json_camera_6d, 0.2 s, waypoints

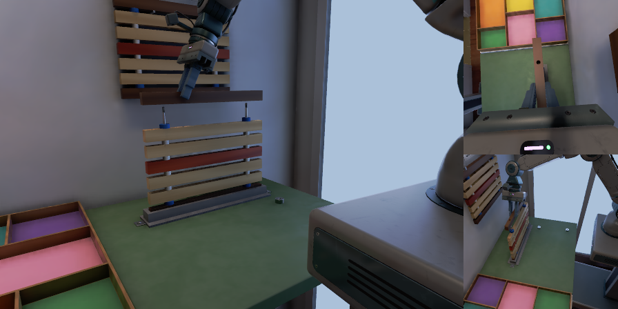R -116 -147 737, -34 94 -4, -55 -17 82, 17. Base. Camera 315, -1 -98 -21
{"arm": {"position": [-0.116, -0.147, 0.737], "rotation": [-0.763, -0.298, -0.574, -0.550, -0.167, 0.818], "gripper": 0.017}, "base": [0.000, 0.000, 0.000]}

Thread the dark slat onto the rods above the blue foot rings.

{"arm": {"position": [-0.116, -0.144, 0.739], "rotation": [-0.760, -0.290, -0.582, -0.557, -0.171, 0.813], "gripper": 0.000}, "base": [0.000, 0.000, 0.000]}
